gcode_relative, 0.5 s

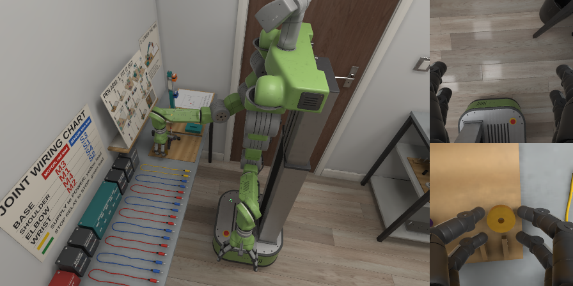R 556 -37 21, -1 0 -100, 10 100 0, 37, tips 18 -27 146, 18 27 146, -18 27 147, -18 -26 146. L 88 491 21, 3 34 -94, 100 -9 0, 126, tips 18 74 147, 18 -74 147, -18 -74 147, -18 74 147. Base. Camera 157 902 1082, 8 -70 -71, -99 -16 4

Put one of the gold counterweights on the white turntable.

T1 G91 G1 X0.6 Y-0.2 Z-11.5
T1 M100 (thumb) 0.0 1.0 0.5
T1 M100 (index) 0.0 -1.1 0.5
T1 M100 (middle) 0.0 -1.2 0.8
T1 M100 (ring) 0.0 1.2 0.5
